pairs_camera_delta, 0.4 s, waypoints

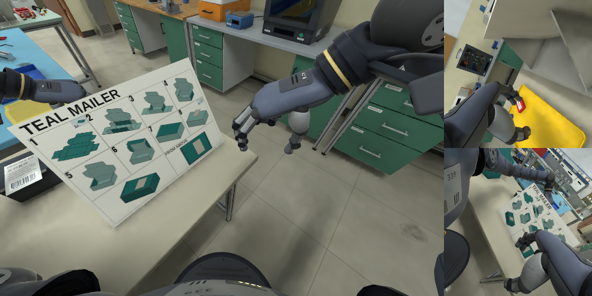R 81 -5 308, 0 64 77, -98 -13 12, 66, tips 15 6 125, 23 87 125, 7 87 125, -10 40 66, -21 39 59. L -408 -101 515, -8 35 93, -90 37 -21, 53, tips 15 -13 125, 24 -81 125, 6 -81 125, -10 -40 66, -21 -39 59. Base. Head 2 50. Camera 476, 0 -64 -77

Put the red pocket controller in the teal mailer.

R: position x=+0 y=-1 z=+2 rotation rx=-0.1 ry=+0.0 rz=+0.0 thumb thumb_x=+0 thumb_y=+0 thumb_z=+0 index index_x=+0 index_y=+0 index_z=+0 middle middle_x=+0 middle_y=+0 middle_z=+0 ring ring_x=+0 ring_y=+0 ring_z=+0 little little_x=-1 little_y=+0 little_z=+0 | L: position x=+57 y=-86 z=+128 rotation rx=+5.2 ry=-2.3 rz=-2.1 grip=+32 thumb thumb_x=+0 thumb_y=+16 thumb_z=+0 index index_x=+0 index_y=-16 index_z=+0 middle middle_x=+0 middle_y=-16 middle_z=+0 ring ring_x=+0 ring_y=+0 ring_z=+0 little little_x=+0 little_y=+0 little_z=+0 | base forward=+0 left=+0 turn_left=+0.0
